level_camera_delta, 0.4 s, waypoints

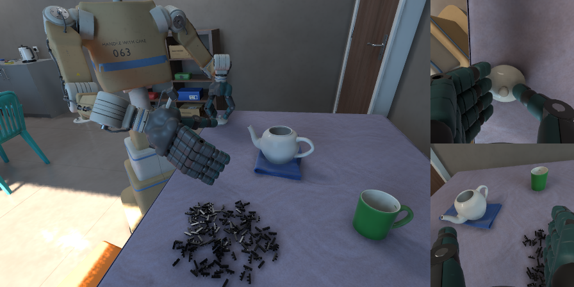R -31 296 536, 87 47 14, 3 23 -97, 156, tips 0 -96 181, 43 94 184, 14 94 184, -14 94 184, -43 94 184. L -5 443 1110, -9 100 1, 98 9 -15, 35, tips 0 32 180, 43 -29 183, 14 -29 183, -14 -29 183, -43 -29 183. Camera 490, -3 49 87, 100 7 0

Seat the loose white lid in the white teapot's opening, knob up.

Rt500500500i500499500m500499500r500500500l500499500 L500500500500500500490t500495500i500505500m500505500r500505500l500505500
